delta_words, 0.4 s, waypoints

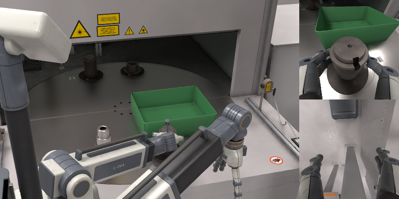R 256 859 974, 0 100 0, -25 0 97, 126, tips 0 -75 146, 12 74 147, -12 74 147. L 89 1018 1447, 5 50 86, 100 0 -6, 71, tips 0 44 145, 12 -44 146, -12 -45 147. Camera 1113, 1 50 87, 100 -1 0

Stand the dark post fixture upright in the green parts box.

R right 0 tipaway 0 L up 12 tipaway 0 close 15t500468493i500526496m500526496
